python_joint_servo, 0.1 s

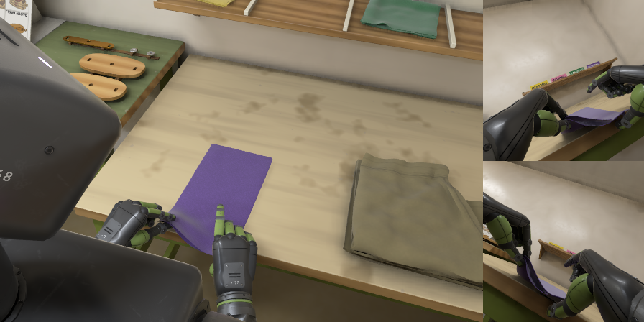R joints 8 39 -66 114 -93 -50 120, 403 -51 38, 83 39 -41, 41 7 91, 57, tips 15 -2 124, 15 96 126, 6 44 74, -10 40 66, -21 39 60. L joints -14 28 -36 123 -73 -20 97, 395 51 44, 71 -44 -55, -58 8 -81, 0, tips 15 -40 126, 17 -54 126, 6 -45 63, -11 -43 56, -22 -42 51. Torso joints 384. Base. Camera -74 -209 696, 71 18 -68, 28 -96 3
right.servo_j([0.137, 0.687, -1.157, 1.987, -1.628, -0.874, 2.097])
right.gripper.move(0.057)
right.move_thumb(0.015, -0.002, 0.124)
right.move_index(0.015, 0.096, 0.126)
right.move_middle(0.006, 0.044, 0.074)
right.move_ring(-0.010, 0.040, 0.066)
right.move_little(-0.021, 0.039, 0.060)
left.servo_j([-0.237, 0.493, -0.631, 2.142, -1.273, -0.357, 1.689])
left.gripper.move(0.000)
left.move_thumb(0.015, -0.040, 0.126)
left.move_index(0.017, -0.054, 0.126)
left.move_middle(0.006, -0.045, 0.063)
left.move_ring(-0.011, -0.043, 0.056)
left.move_little(-0.022, -0.042, 0.051)
torso.move(0.384)
base.move(0.000, 0.000, 0.000)

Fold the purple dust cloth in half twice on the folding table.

right.servo_j([0.135, 0.717, -1.156, 2.006, -1.582, -0.835, 2.120])
right.gripper.move(0.041)
right.move_thumb(0.015, 0.009, 0.124)
right.move_index(0.015, 0.086, 0.126)
right.move_middle(0.006, 0.044, 0.075)
left.move_thumb(0.016, -0.055, 0.121)
left.move_index(0.019, -0.038, 0.120)
left.move_middle(0.006, -0.044, 0.063)
left.move_ring(-0.010, -0.043, 0.056)
left.move_little(-0.021, -0.042, 0.051)
